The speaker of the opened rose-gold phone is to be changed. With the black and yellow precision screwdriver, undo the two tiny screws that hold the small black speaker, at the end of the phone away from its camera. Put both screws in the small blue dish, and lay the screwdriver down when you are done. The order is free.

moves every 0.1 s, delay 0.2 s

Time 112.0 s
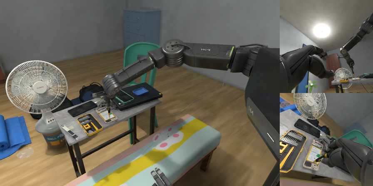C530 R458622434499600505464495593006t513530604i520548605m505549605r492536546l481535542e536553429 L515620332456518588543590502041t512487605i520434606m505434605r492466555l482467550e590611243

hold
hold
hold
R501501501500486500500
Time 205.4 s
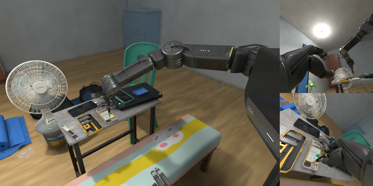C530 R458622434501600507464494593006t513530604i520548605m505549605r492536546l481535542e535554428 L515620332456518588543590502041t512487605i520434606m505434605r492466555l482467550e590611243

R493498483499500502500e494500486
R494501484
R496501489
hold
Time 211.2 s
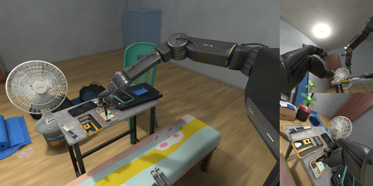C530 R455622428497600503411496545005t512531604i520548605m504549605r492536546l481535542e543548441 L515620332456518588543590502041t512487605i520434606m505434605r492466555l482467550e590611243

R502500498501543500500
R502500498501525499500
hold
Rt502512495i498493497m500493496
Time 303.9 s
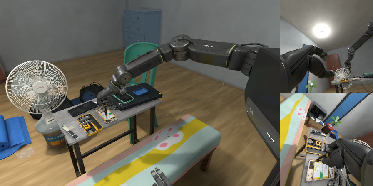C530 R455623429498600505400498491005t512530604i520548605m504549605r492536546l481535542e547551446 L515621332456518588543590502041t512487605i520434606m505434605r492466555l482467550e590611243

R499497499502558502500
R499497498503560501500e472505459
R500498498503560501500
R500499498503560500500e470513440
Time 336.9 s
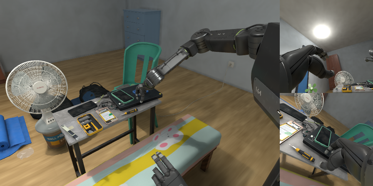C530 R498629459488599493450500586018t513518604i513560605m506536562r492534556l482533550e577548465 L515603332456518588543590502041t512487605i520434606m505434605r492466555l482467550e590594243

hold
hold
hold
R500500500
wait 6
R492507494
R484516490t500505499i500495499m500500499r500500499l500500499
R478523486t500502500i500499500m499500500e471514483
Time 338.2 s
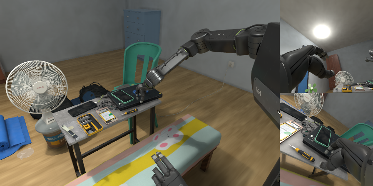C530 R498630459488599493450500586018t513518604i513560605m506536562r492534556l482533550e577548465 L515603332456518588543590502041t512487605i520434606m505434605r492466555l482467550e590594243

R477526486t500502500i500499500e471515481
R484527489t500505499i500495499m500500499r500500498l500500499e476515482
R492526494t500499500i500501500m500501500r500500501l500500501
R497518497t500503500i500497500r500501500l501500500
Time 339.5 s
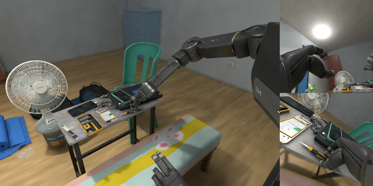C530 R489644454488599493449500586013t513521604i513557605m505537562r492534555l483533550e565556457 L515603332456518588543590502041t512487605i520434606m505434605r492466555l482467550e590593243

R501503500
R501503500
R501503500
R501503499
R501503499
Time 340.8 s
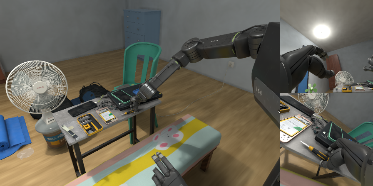C530 R489645454488599493449500586013t513521604i512557606m505537562r492534555l483533550e565557456 L515603332456518588543590502041t512487605i520434606m505434605r492466555l482467550e590593243

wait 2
R501500499
Rt500503500i500495500
Rt500504500
Ri501493500
Rt500503500i501493499
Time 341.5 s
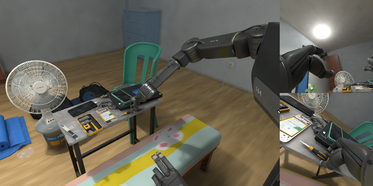C530 R489645454488599493449500586011t513523604i513556606m505537562r492534555l483533550e565557456 L515603332456518588543590502041t512487605i520434606m505434605r492466555l482467550e590593243

R501500499t500503500i501493499
Ri501493500
Rt500501500i500498499
Rt500506498i501493497m500500499r500500499l500500499
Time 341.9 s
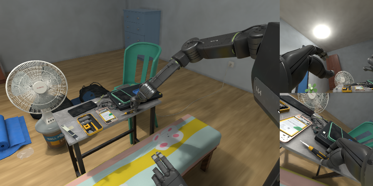C530 R489645454488599493449500586005t513526604i513550606m505537562r492534555l483533550e565557456 L515603332456518588543590502041t512487605i520434606m505434605r492466555l482467550e590593243

Rt501512496i502488494m500500497r500500497l500500498
Rt501514495i502486494
R501499500t501515495i502487495m500500497l501500498
Rm500500497r500500498l501500498
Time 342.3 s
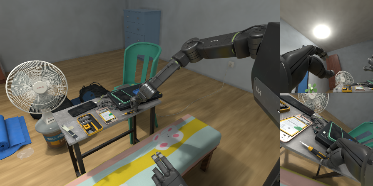C530 R489645454488599493449500586004t513526604i514548605m505537560r492534554l482533549e565557456 L515603332456518588543590502041t512487605i520434606m505434605r492466555l482467550e590593243

Rr500500498
Rm500500497r500500498l500500498
hold
Rt502513496m500500498r500500498l500500498
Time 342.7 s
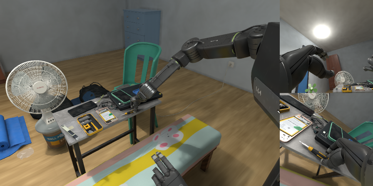C530 R489645454488599493449500586003t513527604i513548605m505537557r492533551l483533546e565557456 L515603332456518588543590502041t512487605i520434606m505434605r492466555l482467550e590593243

Rm500500498r500500498
hold
Lt500498500i500502500m500502500
R501488500 L497499507498499503500t500497500m500501500
R501474499m500500499r500501499l500501499 L493497517495498507500t501492499i500504499m500503499r500500499l500500499
R500458495500500502500 L488496529491497512500t500499500i500501500m501500500r500500501l500500501
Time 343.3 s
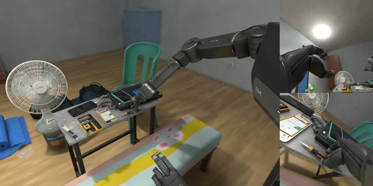C530 R489645454488599493449500586003t513527604i513548605m505537554r492533549l482533544e565557456 L515603332456518588543590502039t512487605i520435606m505435605r492466555l482467550e590593243

R500449489499500503500 L485495537489497515500t500501500i500501500m500502500l500500501
R499450476498499507500e512480512 L484495541487496517500t500502500r500500501
R498456462497497510500r499501499l500501499e508485508 L483495543487496518500
R497463451496496513500e504492504 L482495544486496518500
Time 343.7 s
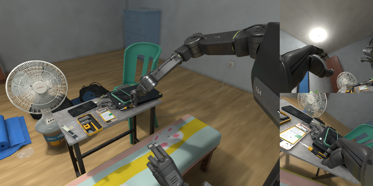C530 R489634453487599493449499586003t513527604i513548605m505537553r492534548l482534543e568552460 L511602340452520585533594496034t513484605i520437605m506436605r492466556l482467550e587597249

R497469445495496515500e499498500 L482494544486496518500
R497472442494496516500e495501497 L482494544486496518500
R497473441494496516500r500501500 L482495543486496518500
R497474441494495516500 L482495543487496518500
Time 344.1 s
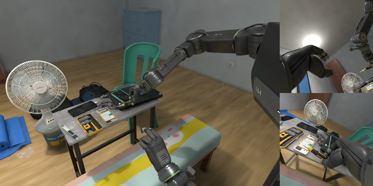C530 R488619436472595487446495584003t513527604i513548605m505537553r491535547l482535543e570548462 L503601356442522579511597480034t513484604i520437605m505437605r492466556l482467550e579602260

R497474442495495516500 L482494543487496518500
R497475442495495516500 L482494543487496518500
R497476445495496516500e482509486 L483495541487496517500
R497479452495497514500e482506487 L486496535488496515500
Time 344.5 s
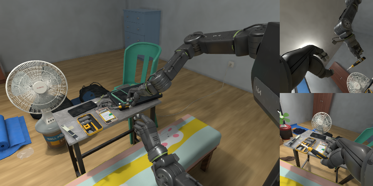C530 R486611416456587480443490582003t513527604i513548605m505537553r491536547l482535543e567550460 L497599371434521572492594466034t513484604i520437605m505437605r492466556l482467550e571604272

R498483461496497511500e485506488 L489497528490497512500
R499488475498498507500 L493497518494498508500
R500493487
L499499503
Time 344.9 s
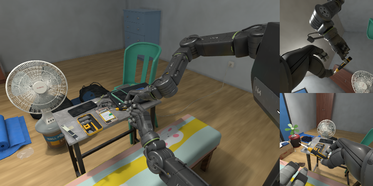C530 R485604401444579474442486580003t513527604i513548605m505537553r491536547l482535543e561553456 L491598382428518567479586454034t513484604i520437605m505437605r492466556l482467550e564604283

R501499498
hold
hold
L494502506t500499500
L486504512t500495500i500503500m500502500r500500499l500500499
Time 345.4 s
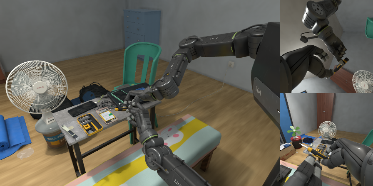C530 R485603399443578473442485580003t513527604i513548605m505537553r491536547l482535543e560554454 L491598384427518567477585452034t513484604i520437605m505437605r492466556l482467550e562603285

L480506518t500498500i500502500
L478507519t500497500i500502500
L479506518t500501500i500499500l501500500
L483505514i500499500
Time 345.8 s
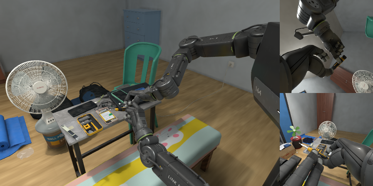C530 R485603399443578473442485580003t513527604i513548605m505537553r491536547l482535543e560554454 L486599388427517567477585453029t513481604i520439605m505439605r492466555l482467550e559602290

L489502509
hold
Li500501500
hold
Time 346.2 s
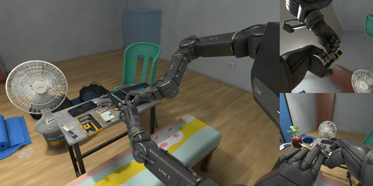C530 R485603399443578473442485580003t513527604i513548605m505537553r491536547l482535543e560554454 L480601393428517567477585453030t513482604i520439605m505439605r492466555l482467550e554599297

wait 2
L501500500t500498500i500503500m500502500
Lt500495500i500505500m500504500
Li500505500m500504500
L501499499t500496500i500505500m500504500
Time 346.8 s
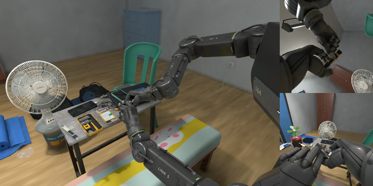C530 R485603399443578473442485580003t513527604i513548605m505537553r491536547l482535543e560554454 L480601393427518567477585452028t513481604i520441605m505440605r492466555l482467550e554599298

Lt500496500i500505500m500504500
Lt500496500i500505500m500504500
Lt500496500i500501500m500504500
Lt500496500m500504500
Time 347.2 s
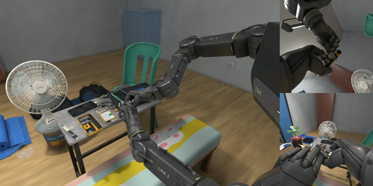C530 R485603399443578473442485580003t513527604i513548605m505537553r491536547l482535543e560554454 L480601393427518567477585452017t513476604i520447606m505446605r492466555l482467550e554599298

Lt500501500m500504500
Lt499500500i500502499m500501500
Lt500495499i500504499m500501499
Lt501489497i499506499m500502499r500500498l500500498
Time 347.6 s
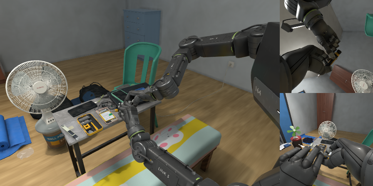C530 R485603399443578473442485580003t513527604i513548605m505537553r491536547l482535543e560554454 L480601393427518566477585452014t513474605i520447606m505449605r492466555l482467550e554599298

Lt501487496i499507498m500504498
Rt502514495 Lm500505498r500500497
Li499508498m500506498l500500498
Rt501507498i501494498 Lr500500498
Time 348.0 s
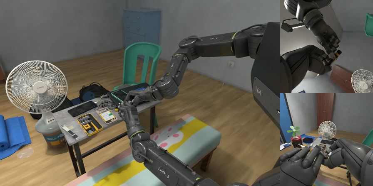C530 R485603399443578473442485580003t513527604i513548605m505537553r491536547l482535543e560554454 L480601393427518566477585452010t513472604i520448606m505449605r492466553l482467548e554599298

Rt500499500i500499500 Lr500500498l501500498
Rt500499500i500501500 Lr500500498l501499498
Rt500499500i500501500
Rt501498500i500502500 Lr500500498l500500498
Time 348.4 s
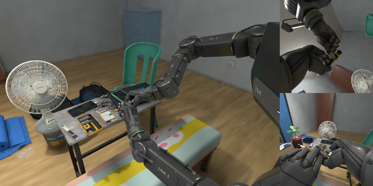C530 R485603399443578473442485580004t512526604i513549605m505537553r491536547l482535543e560554454 L480601393427518567477585452010t513472604i520448606m506450605r492466551l482467546e554599298

Rt501498500i500503500
Rt500492500i499510500m500500502r500500502l500499503
Rm500499506r500499503
Rt500496500m500500505r500498504l500498505 Li499506498r500499499l500499499
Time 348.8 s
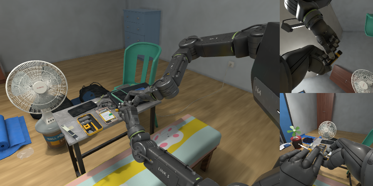C530 R485603399443578473442485580009t513523604i513552605m505537553r491536547l482535543e560554454 L480601393427518566477585452010t513472604i520449606m506450605r492466549l482466544e554599298

Ri500503500m500500502r500499505l500499503
R502498500m500500502r500500503l500500503
R504495501m500500502r500501503l501500501
R507491502m500501503r500500502l501500501 Lt502488497r499499499l500499500
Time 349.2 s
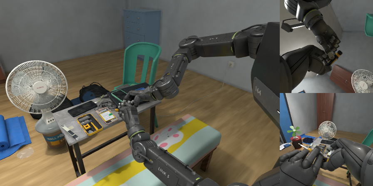C530 R485603399443578473442485580019t513517604i513560605m505537558r492534553l482533548e560554454 L480601393427518566477585452010t512472604i520449606m506450605r492466548l482466543e554599298

R509488502m500500502l500500501
R509489502m500500502l500500501
Rl500500501
R503496500m500500501
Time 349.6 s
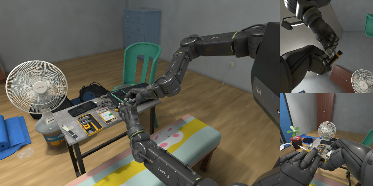C530 R487600400443578473442485580019t513517604i513561605m505537561r492534555l482533549e562553456 L480601393427518567477585452010t513472605i520449606m506450605r491465547l482465543e554599298

hold
hold
hold
Ri500501500m500500501 Lt503488496r500499500
Rt500494502i501508502m499501509
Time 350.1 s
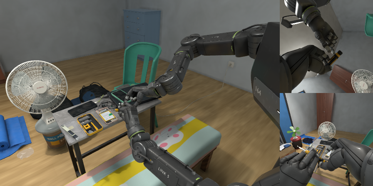C530 R488599400443578473442485580019t513517604i513561605m505537562r492534555l482533550e563552457 L480601393427518567477585452010t513472605i520449606m506450605r491465547l482465543e554599298

Rt500484502i501517501m499510528
Rt500476500i504521500m498535540
Rt500479497i506519497m500546532
Rt500487497m501538514
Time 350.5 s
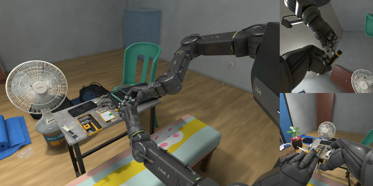C530 R488599400443578473442485580037t513507606i514574607m504540582r492534555l482533550e563552457 L480601393427518567477585452010t514472604i520449606m506450605r491464547l482465543e554599298

Rm502523502
Rm501511500
Ri501501500
R501499499499500501500t500507501i501493501m500496499 L501499499500500499500
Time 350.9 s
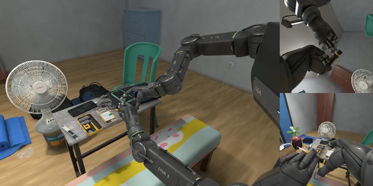C530 R488599400443578473442485580080t513490603i519589604m505586606r492534555l482533550e563552457 L480601393427518567477585452010t514472604i520449606m506450605r491464547l482465543e554599298

R501500499498499503500t500513501i500487501m500489499 L500500499503501496500
R501500500496499505500t500515501i500486501m500489500 L500501498506502492500
R501500500495499507500t500512500i500488500m500488500 L499502498509503489500
R501500501494499508500t500512500i500488500m500488500 L499503498510503486500
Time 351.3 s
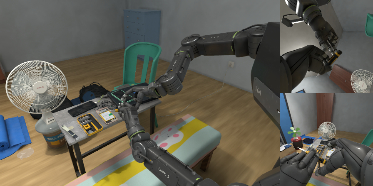C530 R488599400442576472442485580068t513499605i520579605m505581605r492534555l482533550e563552457 L480601393428519567479586454010t514472604i520449606m506450605r491464547l482465543e554599298

R501500500494498509500t500514500i500489500m500488500 L499503499511503485500
R502500500494498509500t500508500i500490500m500488500 L499503499511503485500
R502500500494498508500i500495500m500495500 L499504499511503485500
R502500499494498508500t500503500i500497500m500495500 L499503499511503485500
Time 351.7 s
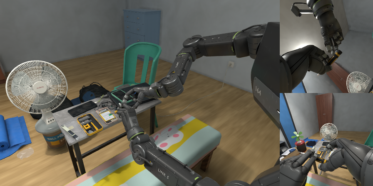C530 R487599401436569466442485580038t513515605i520565606m505567605r492534555l482533550e566554458 L479603393434521572492593465010t514472604i520449606m506450605r491464547l482465543e554599299

R501501499494499508500i500498500m500499500 L499503499511503484500
R501501500495499508500t501508498i500495499m500496499r500500499l501500499e510511501 L500503499511503484500
R500501499t500501500i500499500m500499500r500500501l501500500 L500504499511503484500
R500502499i500501500m500499500e506511499 L500504499511503485500
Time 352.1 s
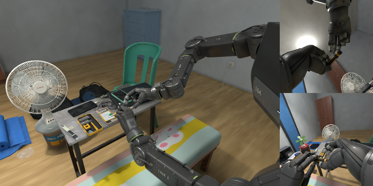C530 R488599400430560460442485580029t513518605i520560605m505561605r492534555l482533550e569555460 L479604393441523577508597477010t514472604i520449606m506450605r491464547l482465543e554599301

R498503498r500500501l500500501e503510498 L500504500511503485500
R497505497e501511496 L500503500512503485500e497498503
R496506497e500511495 L501503500512503485500
R495507496e499511495 L501503500511503485500
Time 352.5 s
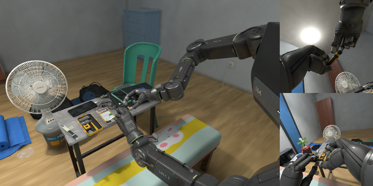C530 R487600400429557459442485580028t513519605i520559605m505560605r492534556l482533550e571559459 L479606394448522582525596489010t514472604i520449606m506450605r491464547l482465543e555599302

R496506496e500510495 L502503500509502487500e497498501
R497505497e500509496 L501502500507502490500
hold
hold
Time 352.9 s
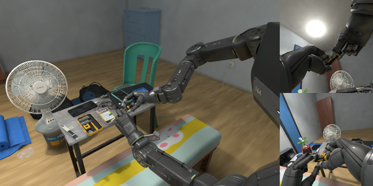C530 R485603399429557459442485580028t513519605i520560605m505560605r492534556l482533550e571563458 L479607394454520587540592500010t514472604i520449606m506450605r491464547l482465543e554598303

hold
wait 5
Re503505499
hold
hold
